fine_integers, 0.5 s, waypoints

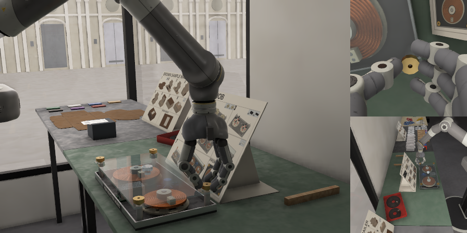R 541 -391 935, 0 0 -100, 93 -37 0, 20, tips 0 -20 176, 30 12 176, 0 23 179, -30 14 176. Base. Camera -5 -1200 1292, 49 85 -19, 86 -50 -4
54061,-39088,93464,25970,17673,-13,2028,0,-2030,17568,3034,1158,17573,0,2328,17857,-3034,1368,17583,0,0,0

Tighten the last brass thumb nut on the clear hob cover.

54316,-39075,93351,31373,1190,25,519,0,-881,17142,3034,1202,17568,0,1225,17557,-3034,1432,17584,11,-4,-3
